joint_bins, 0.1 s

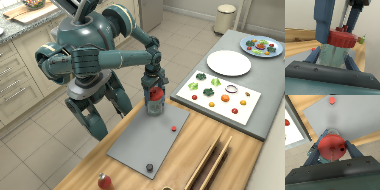R joints 119 8 -118 101 -64 64 89, 397 9 1004, 1 0 -100, -16 -99 0, 81. L joints 15 42 -55 117 -48 0 -97, 403 -1 947, 53 -85 0, -85 -53 -1, 71. Torso joints 421. Base. Camera 791 -590 1715, -43 56 -71, 83 55 -7

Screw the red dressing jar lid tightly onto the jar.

129 129 127 130 128 124 141 178 128 128 128 128 128 128 128 127 128 128 128 128
